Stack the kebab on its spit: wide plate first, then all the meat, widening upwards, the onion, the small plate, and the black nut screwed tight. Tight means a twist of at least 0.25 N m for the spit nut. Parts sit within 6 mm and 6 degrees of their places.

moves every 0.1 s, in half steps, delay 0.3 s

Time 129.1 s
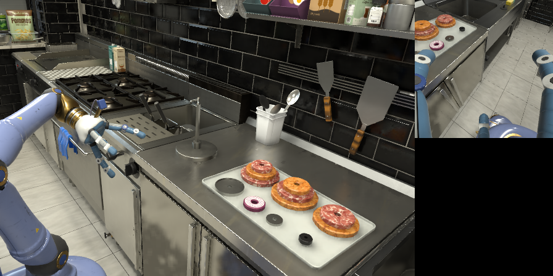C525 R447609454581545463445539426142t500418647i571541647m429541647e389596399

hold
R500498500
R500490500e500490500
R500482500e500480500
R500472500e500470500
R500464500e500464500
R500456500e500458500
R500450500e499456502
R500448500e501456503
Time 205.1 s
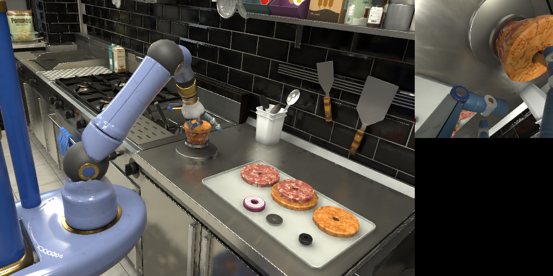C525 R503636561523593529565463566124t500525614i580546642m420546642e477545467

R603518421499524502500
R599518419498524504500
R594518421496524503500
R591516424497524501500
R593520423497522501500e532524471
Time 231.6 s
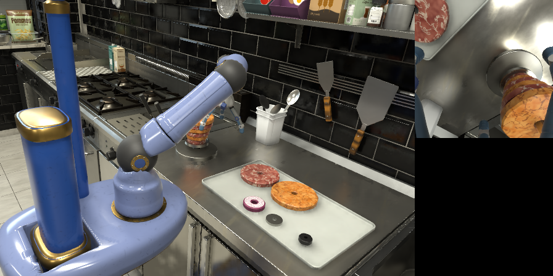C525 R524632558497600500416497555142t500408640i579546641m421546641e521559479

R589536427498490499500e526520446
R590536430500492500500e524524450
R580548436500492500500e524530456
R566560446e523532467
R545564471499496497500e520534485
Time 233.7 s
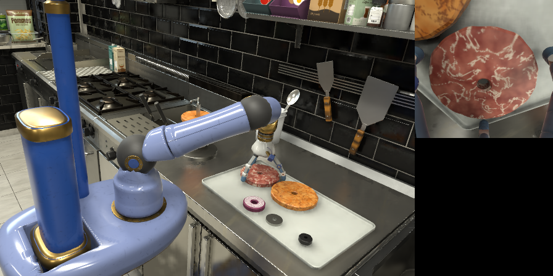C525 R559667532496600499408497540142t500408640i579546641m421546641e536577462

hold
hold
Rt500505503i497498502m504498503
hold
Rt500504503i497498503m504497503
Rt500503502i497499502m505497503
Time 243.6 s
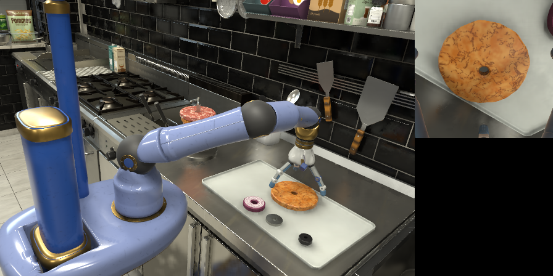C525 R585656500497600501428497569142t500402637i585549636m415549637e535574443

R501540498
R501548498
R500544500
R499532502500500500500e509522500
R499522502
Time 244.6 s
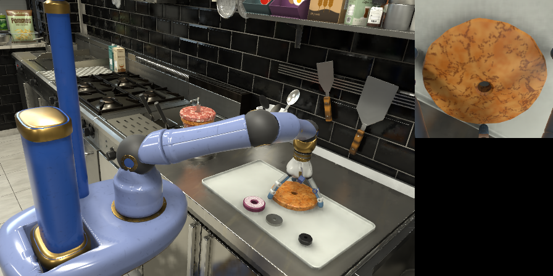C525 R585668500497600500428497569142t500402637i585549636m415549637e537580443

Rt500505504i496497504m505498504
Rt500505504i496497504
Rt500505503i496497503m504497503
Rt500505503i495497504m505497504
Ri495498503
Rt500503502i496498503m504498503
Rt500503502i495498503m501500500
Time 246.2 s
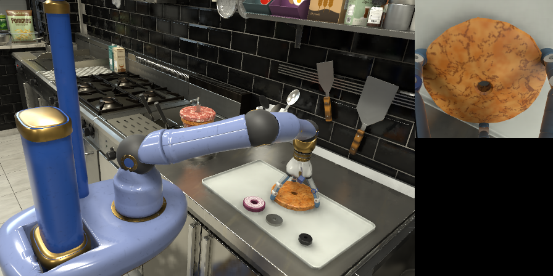C525 R585668500497600501428497569142t500415644i575543643m425543643e537580443

R454428544500492500500
R441432558500490500500
R433436561500488500500e483462521
R434436557500486500500
R437434556499484502500
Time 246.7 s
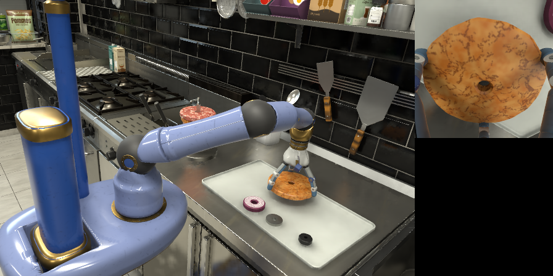C525 R578655506497600500425498566142t500414644i575543643m425543644e533570445

R435432560501482503500
R434432563501480503500
R433436565500480500500e485478535
R434442563500480500500
R435446564499480502500
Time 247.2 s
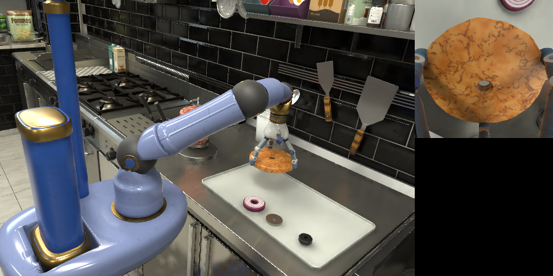C525 R561639521497600500417498555142t500414644i575543643m425543644e528561452

R435442566501478503500
R436440562502478501500
R437440556500480500500
R434440559500480500500e483490549
R430442566500480500500
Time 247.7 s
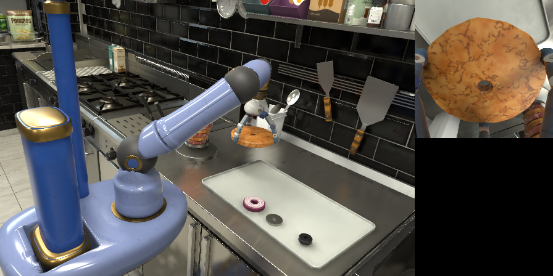C525 R544624538497600499408497538142t500414644i575543643m425543644e524556464

R431446564500480500500
R430448562502480501500i453475507m547471507
R428458561502482501500
R424466561500484500500
R419472565500484500500e469508567
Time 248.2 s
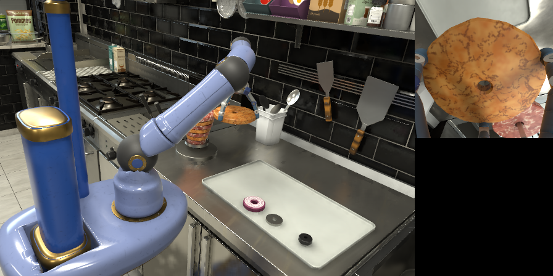C525 R527610554497600498402498521142t500414644i575543643m425543644e517553478

R418476567502484501500
R423482572502488501500
R429488572500490500500
R441494562
R456496545503496499500
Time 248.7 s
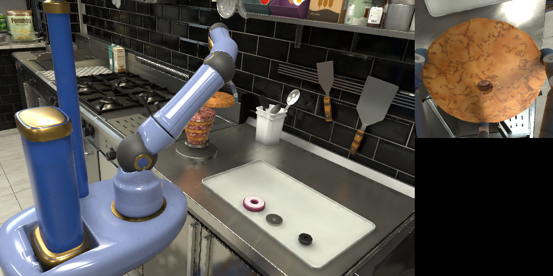C525 R508602571497600498400497506142t500414644i575543644m425543644e508555497

R476496522
hold
hold
hold
R500512500
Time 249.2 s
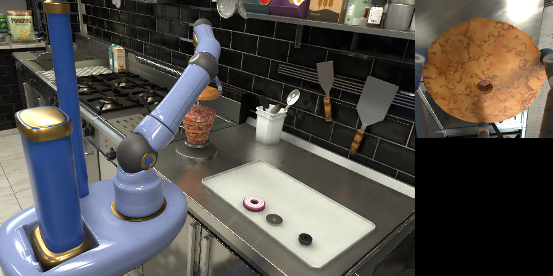C525 R496601583497600498400497502142t500414644i575543644m425543644e500559508

R497528501
R497536501
R497536501e517514497
R501538498t500534507i455474507
R504538497
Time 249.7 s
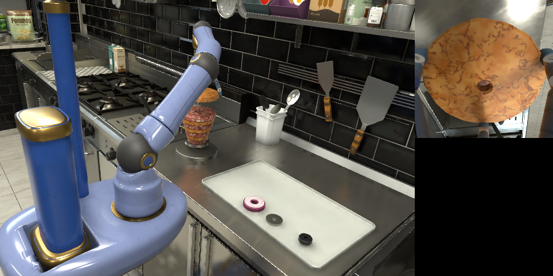C525 R496605583497600498400498502142t500414644i575543644m425543644e502559507

R502536496
R500532496
R497526496
R496520498
hold
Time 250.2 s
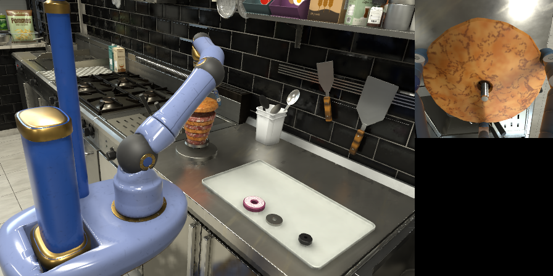C525 R496616583498600498400498502142t500414644i575543644m425543644e506562506

R500500500
hold
hold
R500500500t500525507i466480508m536479508
R500500500500502500500t500508503i489494505m512493505
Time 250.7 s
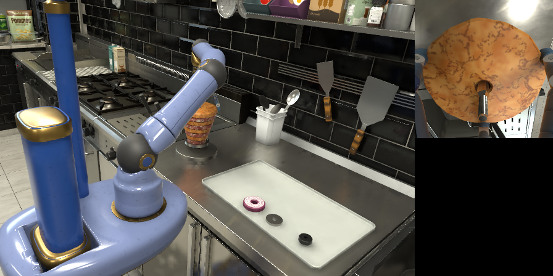C525 R496620583497600498400497502142t500414644i575543644m425543644e507563506

R500498500t500499500i501500500m499500500
R500498500500502500500i501501499m499501499
Rt500499500i501501499m499501499
R499494497500500500500t500499499i501501498m498501498
R496470489t500495496i504503496m495503496
R493442477500498500500t500489492i510507492m490506492
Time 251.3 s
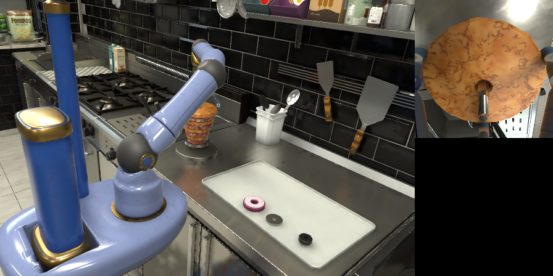C525 R496620583498600498400498503142t500411643i577544642m423544642e507563506

R497424465t500491493
R502422454499500497500t500496497i505503496m496502497e498464463
R520444432499502493500i501500500m501500500
R538470407497502488500t500501501i498499502
R554498393497504483500m501499501
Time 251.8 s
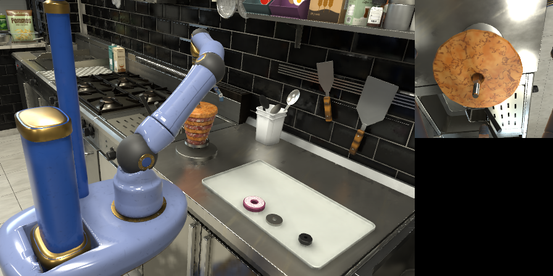C525 R495606576498600499400498502142t500401635i586550635m414550635e505556500

R563518388496504480500i499499501e516458390
R565530385497506479500e506464387
R564532382496506476500e492464389
R560534385495506473500e481468397
R563534388496506471500e477474406
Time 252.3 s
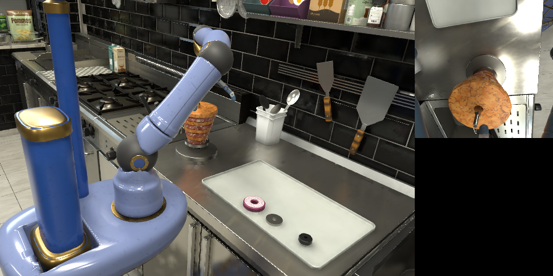C525 R509606550514599498401514506142t500402636i585549636m415549636e509543472

R570536392496506471500
R575532392495506473500
R570530392497506474500
R567526390497506474500e475498419
R566526392497506474500e480506422
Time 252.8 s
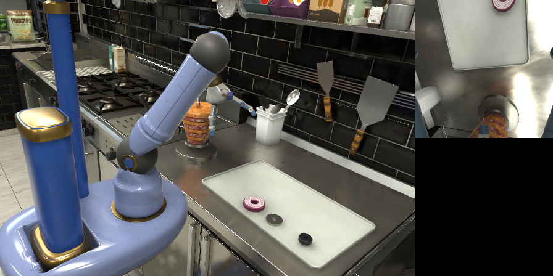C525 R527615520538592494408538510142t500402636i585549636m415549636e502537447

R569530395496506476500
R564540400497506479500
R556552407498504481500
R543558434499502488500
R531556464499502493500
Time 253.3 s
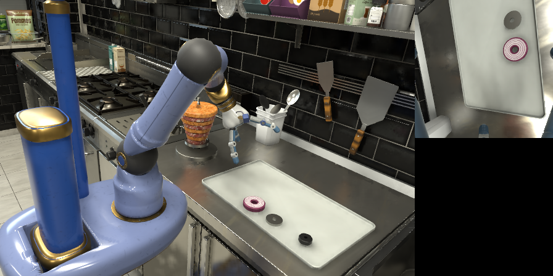C525 R546623492556582490419557513142t500402636i585549636m415549636e497539427

R517536488
R505514498
hold
hold
R502500501
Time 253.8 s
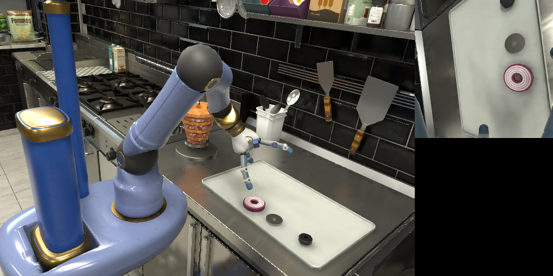C525 R553634483561578489423562514142t500402636i585549636m415549636e499540424

hold
R500506500t500506504i494497505m505498504
R499514502t500512508i489494508m510495508
R499520502t500512508i488494508m511494508e518510504
R500524500t500510506i488494506m511493507
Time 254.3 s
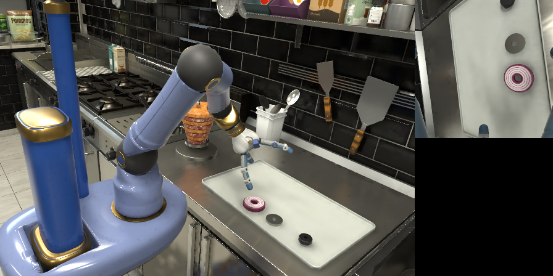C525 R553634482561578489423562514142t500403637i584548637m416548637e499541425

R498526499t500509503i490494503m511493504
R498526499t500507502i492495502m510494502
R498526499t500506501i491494501m509495501
R498526499t500504500i489494500m510494500
R500526500t500505500i490494500m510494500
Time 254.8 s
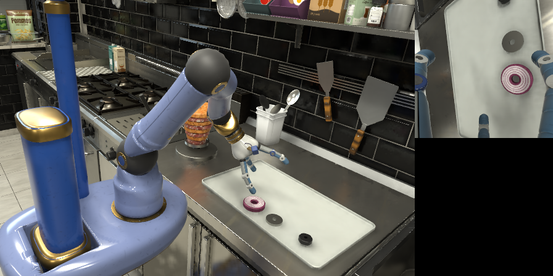C525 R553641483561578489423562514139t500421647i567539646m433538647e504543427

R501526503t500509500i490494500m510495500
R500526500t500510500i496498500m504498500
R499524497t500509500i496498500m504498500
R499524497t500508500m503498500
R500524500t500502500i496498500m504498500
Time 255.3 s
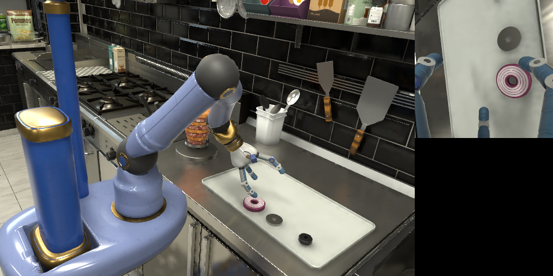C525 R553648483561578489423562514110t500433647i553530647m447531647e509546429

R499526502t500510500i481489499m518490499
R500526500t500501500i499500500m501500500
R499524497t500504500i498499500m502499500e522522500
R499524497t500499499i509505500m492504500e523522498
R500524500
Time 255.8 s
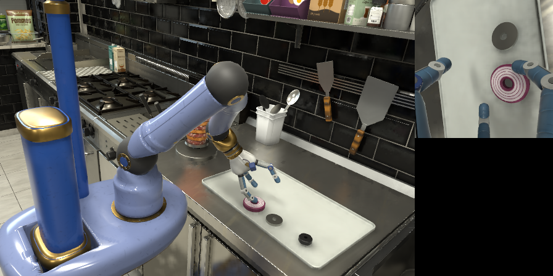C525 R553654482561578489423562514086t500443647i541524647m458524647e515550431

R500526500
R501526498m498501500
R499522497
R498514499
R498506499
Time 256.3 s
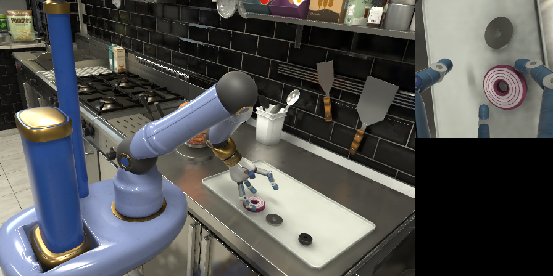C525 R553661482561578489423562514099t500442646i550529647m451528647e521556432

hold
hold
R500500500
Rt500516500i486492500m514492500
hold
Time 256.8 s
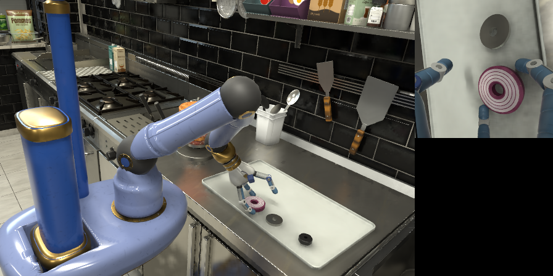C525 R552663482561578489423562514099t500442646i550529647m450528647e522557432

hold
Ri488494499m513494498
Ri485494498m516494497
hold
Ri485497498m515497498
hold
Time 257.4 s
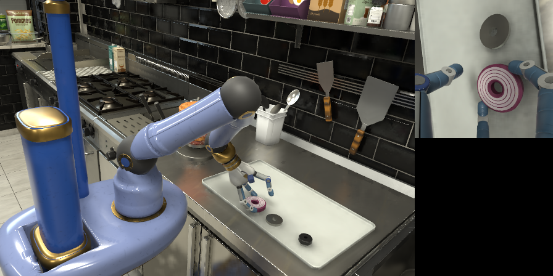C525 R553663482561578489423562514075t500458646i543522647m458521647e522558432

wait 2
R499476502
R495452506e466464492
R482438529500494500500
R469436554500490500500
R461438576500486500500e474462536
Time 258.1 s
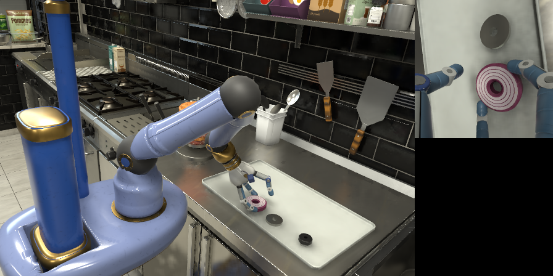C525 R553662482561578489423562514074t500458646i543521647m459520647e521556432

R457440588500482500500e481472540
R454442586500478500500e481474535
R451442583500476500500e479476530
R452444581502476501500e482482527
R455446583502476501500e489486528
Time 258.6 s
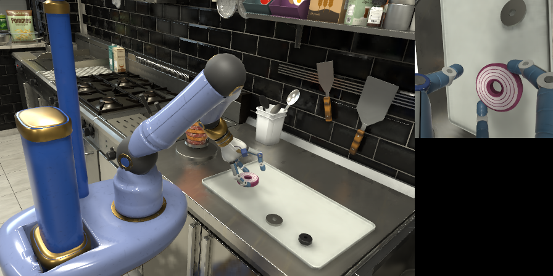C525 R544644499562578496422563505074t500458646i543521647m459520647e511544440

R459446585500474500500e492490525
R461446581500472500500e496494522
R458446582502472501500
R456446585502472501500
R458448586500472500500
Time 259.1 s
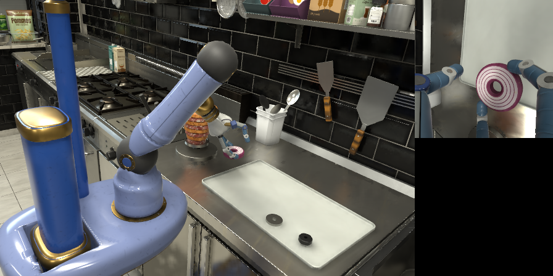C525 R533629521562578510423563487074t500458646i543521647m459520647e508541447

R459446585500472500500
R455444578502472501500e502502532
R452442577502474501500e503504535
R453442579502474501500
R456444581501476498500
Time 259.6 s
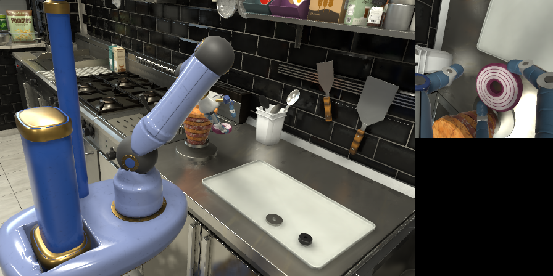C525 R522615544557578524428562468074t500458646i543521647m459520647e507539457

R458448582501478498500
R457452584502480501500e494508557
R457460588502482501500e495514569
R460470592503484499500e490518575
R463484580503490499500e486518571
